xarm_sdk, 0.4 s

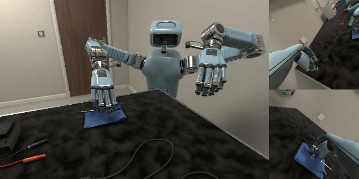R 688 -95 43, 0 1 -100, 79 62 0, 11, tips 16 74 127, 25 102 128, 7 101 127, -12 99 122, -28 98 106. L 590 229 132, 0 0 -100, -100 0 0, 20, tips 16 -71 126, 25 -107 127, 6 -108 127, -12 -108 122, -28 -111 106. Camera 1134 183 334, -86 -33 -38, -36 93 1
right.set_servo_cartesian([687.5, -94.6, 42.9, 179.9, -0.3, 128.1])
right.set_gripper_position(89)
right.move_thumb(16.2, 73.8, 126.6)
right.move_index(25.1, 102.0, 127.7)
right.move_middle(6.8, 101.3, 127.2)
right.move_ring(-11.7, 99.2, 122.5)
right.move_little(-27.9, 98.3, 106.3)
left.set_servo_cartesian([589.8, 229.4, 132.4, -179.8, 0.1, -90.2])
left.set_gripper_position(158)
left.move_thumb(16.0, -70.7, 126.3)
left.move_index(25.1, -107.0, 127.1)
left.move_middle(6.3, -107.5, 127.0)
left.move_ring(-11.6, -107.6, 122.4)
left.move_little(-27.7, -110.7, 106.2)

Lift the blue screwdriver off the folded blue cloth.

right.set_servo_cartesian([684.9, -94.1, 27.2, 179.9, -0.3, 128.1])
right.set_gripper_position(0)
right.move_thumb(17.0, 85.5, 122.5)
right.move_index(23.8, 93.2, 125.4)
right.move_middle(6.5, 96.9, 126.2)
right.move_ring(-11.6, 97.1, 121.6)
right.move_little(-27.8, 98.1, 106.3)
left.set_servo_cartesian([589.8, 229.2, 132.4, -179.8, 0.1, -90.2])
left.set_gripper_position(157)
left.move_thumb(16.0, -70.3, 125.8)
left.move_index(25.1, -106.9, 127.1)
left.move_middle(6.3, -107.6, 126.8)
left.move_ring(-11.6, -107.8, 122.4)
left.move_little(-27.0, -110.9, 105.9)
